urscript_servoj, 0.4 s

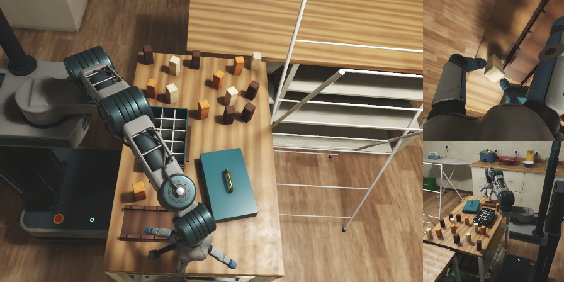R joints -7 63 59 49 -1 72 -125, 524 -413 76, 0 0 -100, 34 94 1, 49, tips 0 -34 158, 124 0 138, 0 34 158, -124 0 138. Torso joints 595. Base. Camera 492 -594 1011, 9 49 -87, 100 0 10
servoj([-0.1220, 1.0950, 1.0256, 0.8579, -0.0194, 1.2585, -2.1752])
rq_move(177)
set_thumb([0.000, -0.034, 0.158])
set_index([0.124, 0.000, 0.138])
set_middle([0.000, 0.034, 0.158])
set_ring([-0.124, 0.000, 0.138])
set_torso([0.595])
set_base([0.000, 0.000, 0.0000])

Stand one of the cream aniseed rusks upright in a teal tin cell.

servoj([-0.1242, 1.0968, 1.0243, 0.8592, -0.0192, 1.2574, -2.1755])
rq_move(204)
set_thumb([0.000, -0.024, 0.158])
set_index([0.126, 0.000, 0.136])
set_middle([0.000, 0.027, 0.158])
set_ring([-0.126, 0.000, 0.136])
